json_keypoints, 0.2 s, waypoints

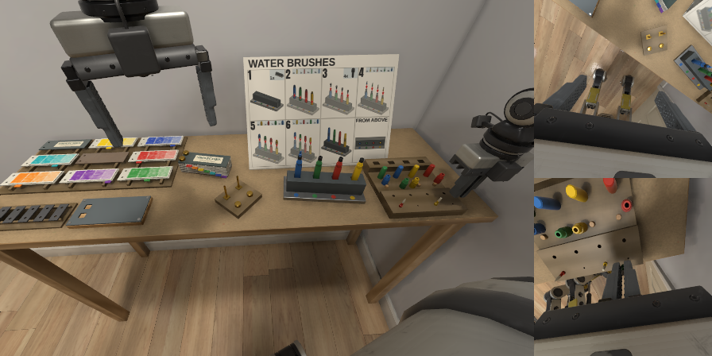R 240 -576 68, 0 0 -100, -36 -93 0, 6. L 403 -15 292, 0 0 -100, 0 -100 0, 110. Camera 114 -33 448, 65 -29 -71, -41 -91 0
{"right": {"points": [240.1, -576.6, 188.5, 244.8, -564.5, 68.5, 235.7, -588.4, 68.5]}, "left": {"points": [403.0, -15.5, 412.2, 403.0, -80.5, 292.2, 402.9, 49.5, 292.3]}}

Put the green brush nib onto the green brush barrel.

{"right": {"points": [262.5, -546.1, 217.5, 266.4, -536.7, 97.5, 259.0, -555.2, 97.5]}, "left": {"points": [403.0, -15.6, 412.2, 403.1, -80.6, 292.2, 402.9, 49.4, 292.2]}}
